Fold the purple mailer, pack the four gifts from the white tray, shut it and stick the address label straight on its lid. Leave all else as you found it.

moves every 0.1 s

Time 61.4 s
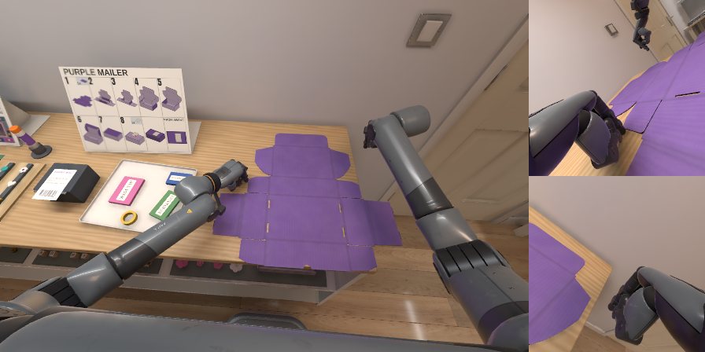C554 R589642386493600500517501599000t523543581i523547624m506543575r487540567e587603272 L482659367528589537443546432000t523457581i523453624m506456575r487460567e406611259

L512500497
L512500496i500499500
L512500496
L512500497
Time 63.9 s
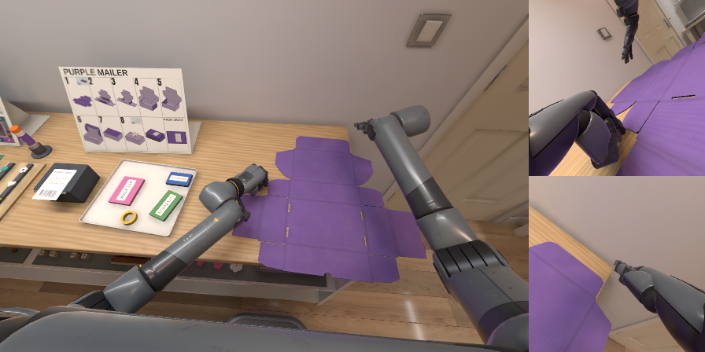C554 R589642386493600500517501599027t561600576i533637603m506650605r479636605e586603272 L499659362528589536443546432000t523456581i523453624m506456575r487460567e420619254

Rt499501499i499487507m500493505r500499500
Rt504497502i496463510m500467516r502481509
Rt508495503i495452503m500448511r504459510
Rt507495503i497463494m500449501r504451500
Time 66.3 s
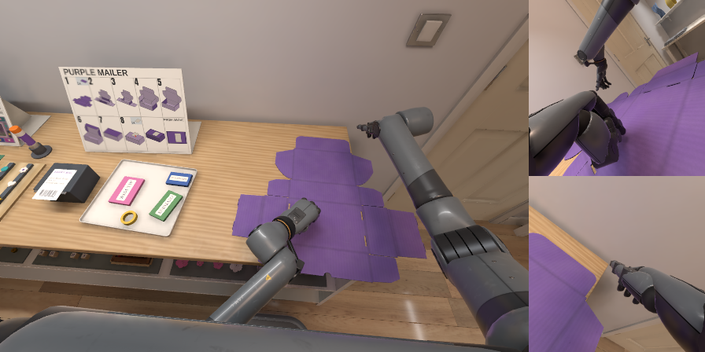C554 R596646391493600500517501599000t567595580i527581605m506585611r484579606e585599278 L536655326531589534437546437000t523456581i523453624m506456575r487460567e444623228

L502507498
L499508501
L499508500
L500508500
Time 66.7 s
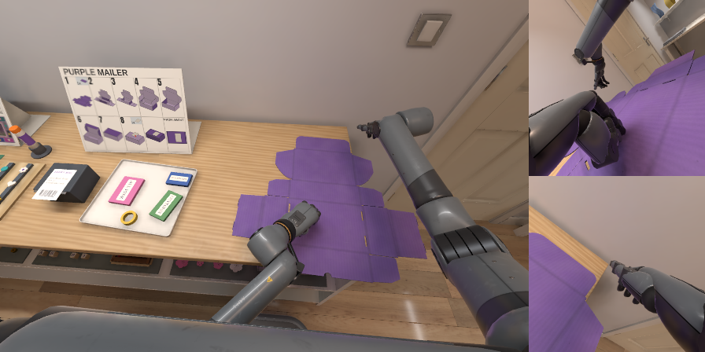C554 R596646391493600500517501599000t567595580i527581605m506585611r484579606e586599277 L536658326531589534437546438000t523456581i523453624m506456575r487460567e445623228

L500507499
hold
L500505500
hold
hold
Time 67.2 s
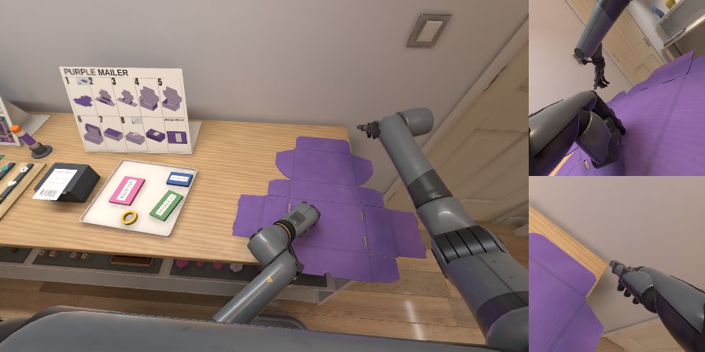C554 R596646391493600500517501599000t567595580i527581605m506585611r484579606e586599278 L536658326532588534437547438000t523456580i523453624m506456575r487460567e445623228

Rt501492505
Rt502491506
Rt505489507
Rt501489506
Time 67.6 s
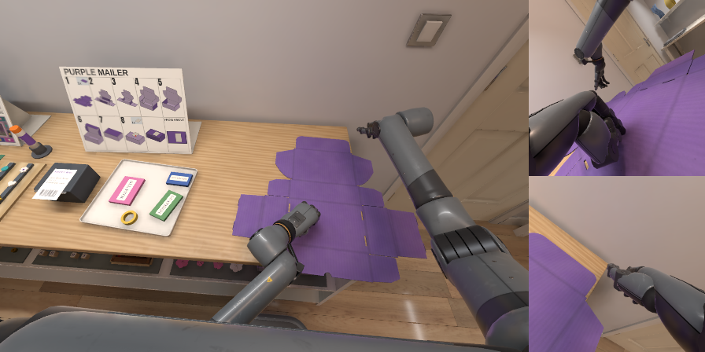C554 R596646391493600500517501599000t569587586i527581605m506585611r484579606e586599278 L536658326532588534437547438000t523456580i523453624m506456575r487460567e445623228

Rt497490504
Rt492495501
Rt488500498
Rt486503496
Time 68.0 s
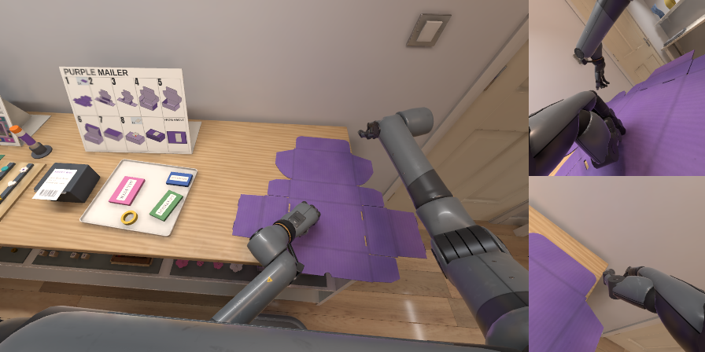C554 R596646391493600500517501599000t564579589i527581605m506585611r484579606e586599278 L536658326532588534437547438000t523456580i523454624m506456575r487460567e445623228

Rt486504494
Rt490502496
Rt493501499
Rt495500501
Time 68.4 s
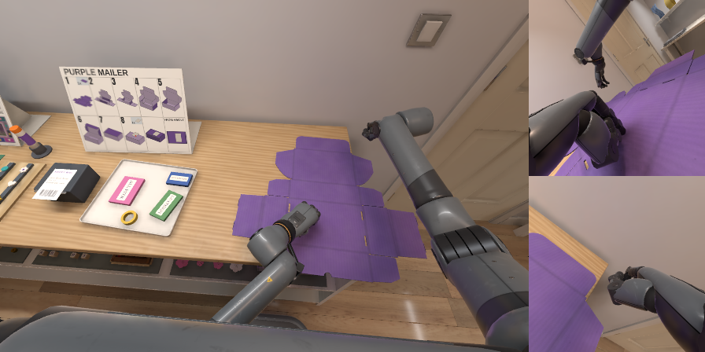C554 R596646391493600500517501599000t548583584i527581605m506585611r484579606e586599278 L536658326532588534437547438000t523456580i523454624m506456575r487460567e445623228

Rt498500501
Rt496499502
Rt496499502
Rt496499502
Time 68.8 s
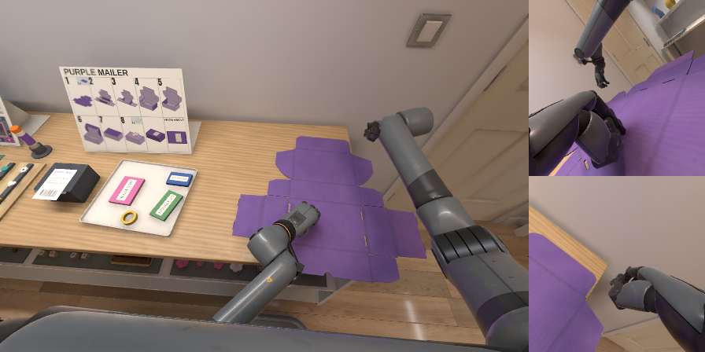C554 R596646391493600500517501599000t543582586i527581605m506585611r484579606e586599278 L536658326532588534437547438000t523456580i523454624m506456575r487460567e445623228

Rt495500501
Rt495500501
Rt495500501
Rt495500501
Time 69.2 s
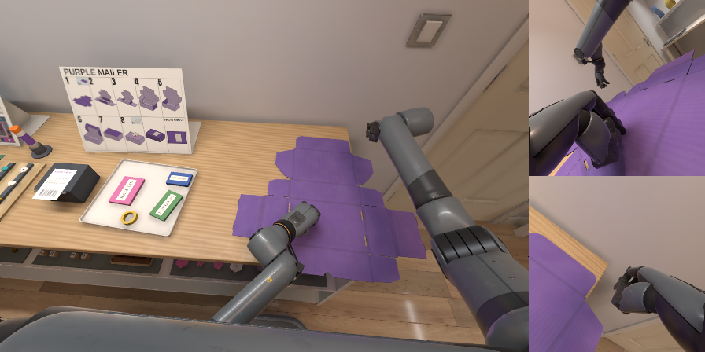C554 R596646391493600500517501599000t536582588i527581605m506585611r484579606e586599278 L536658326532588534437547438000t523456580i523454624m506456575r487460567e445623228

Rt495500500 Li500499500
Rt495500500
Rt496500501
Li500497501
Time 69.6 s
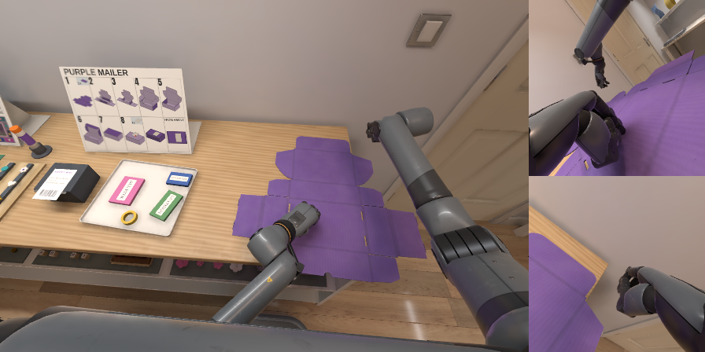C554 R596646391493600500517501599000t530582587i527581605m506585611r484579606e586599278 L536658326532588534437547438000t523456580i523453623m506456575r487460567e445623228

Rt499500502 Li500496501
Rt496491514
Rt493479523 L500505500
Rt493474525 Li500503499
Rt495474523 Li500504499
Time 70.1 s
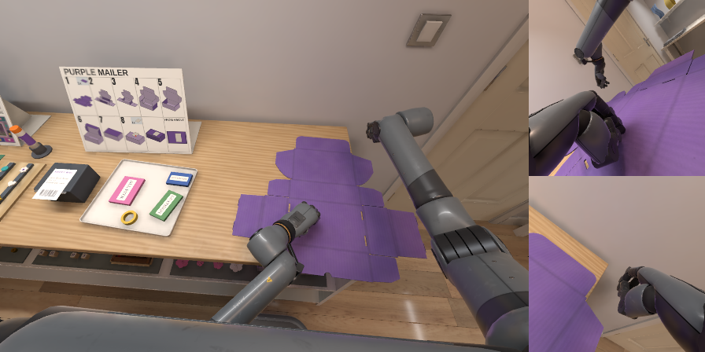C554 R596646391493600500517501599000t527578593i527582607m506585611r484579606e586599278 L536658326532588534437547438000t523456580i524452623m506456575r487460567e445623228

Rt497472523 Li500506498
Rt498468524 Li500502499
Rt498467523 Li500504498
Rt499461513 Li500504498
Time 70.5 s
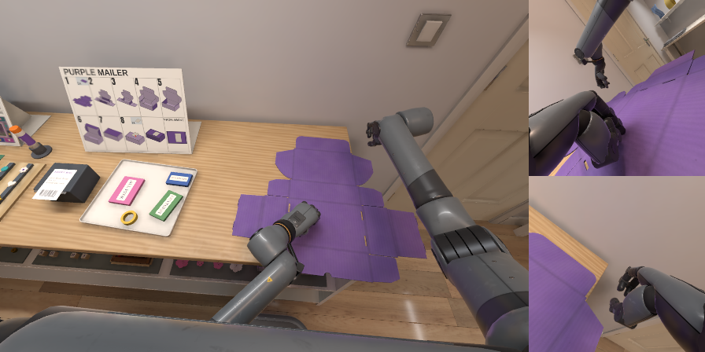C554 R596646391493600500517501599015t525551615i527581605m506585611r484579606e586599278 L536658326532588534437547438000t523456580i523453623m506456575r487460567e445623228

Rt498459508 Li499508497
Rt497458503 Li500505498
Rt497463497 Li499507497
Rt498471494 Li499509496
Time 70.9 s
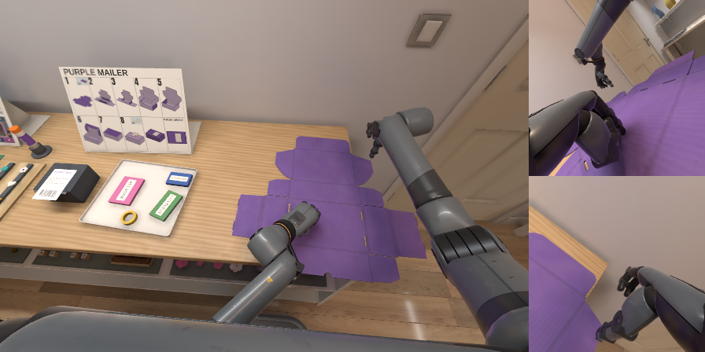C554 R596646391493600500517501599068t522498624i527581605m506585611r484579606e586599278 L536658326532588534437547438000t523456580i523454623m506456575r487460567e445623228

Rt498477493
R500501500t498481491 Li499510495
R498508499497500501500t498487493
R497516497493500501500t499491495
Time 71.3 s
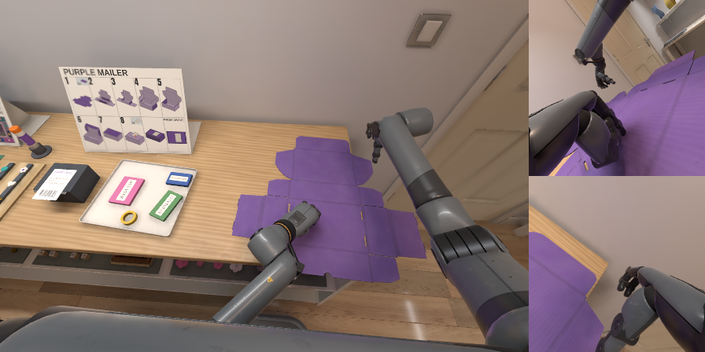C554 R596648391493600498517503599095t520472615i527581605m506585611r484579606e585599278 L537658327532588534437547438000t523456580i523456622m506456575r487460567e445623228

R495519497492500501500
R495520497492500501500 Li499509495
R496520497492500501500
R496518497493500501500
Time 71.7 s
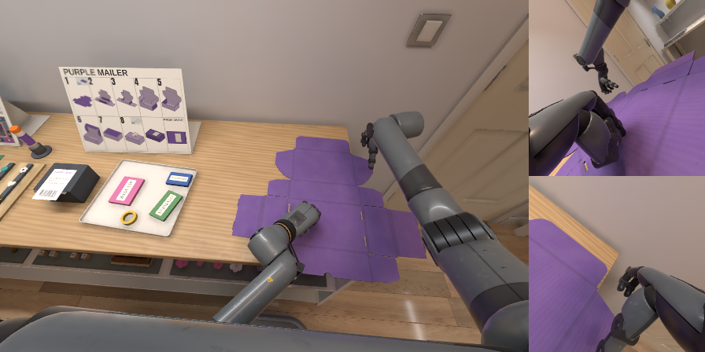C554 R594656389491599486517515597095t519472615i527581605m506585611r484579606e581596283 L537658327532588534438547438000t523456580i523457622m506456575r487460567e445623228

R498511498
Li499509495
hold
hold
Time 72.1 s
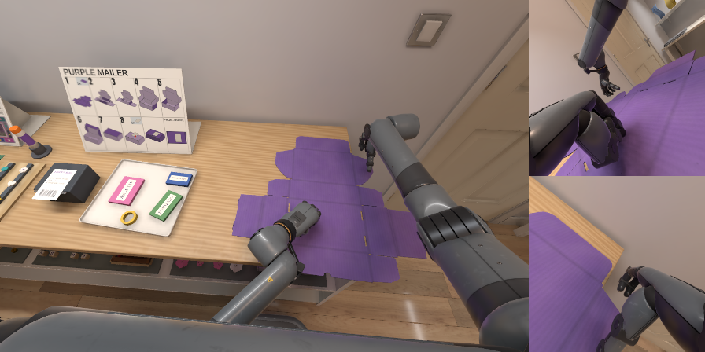C554 R593659389490598483517518597095t519472615i527581605m506585611r484579606e580596285 L537658327532588534438547438000t523456580i523458621m506456575r487460567e445623228

R503502500502495500500 Li499509495
R507504499504490500500
R510505498506488500500
R510505498506487500500
